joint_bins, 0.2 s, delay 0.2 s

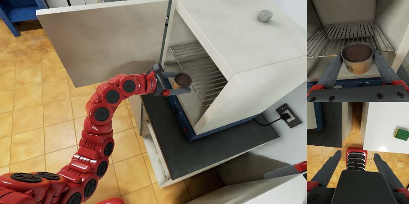R joints 16 37 -22 4 15 -40 35, 647 25 393, 0 0 -100, 0 -100 0, 80. L joints 55 5 -8 30 -141 28 -43, 623 440 293, 95 0 -30, 0 -100 1, 68. Torso joints 883. Camera 344 125 785, 24 46 -85, 94 -34 8

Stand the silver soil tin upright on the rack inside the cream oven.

128 128 128 128 128 128 128 255 118 131 135 125 132 123 136 198 127
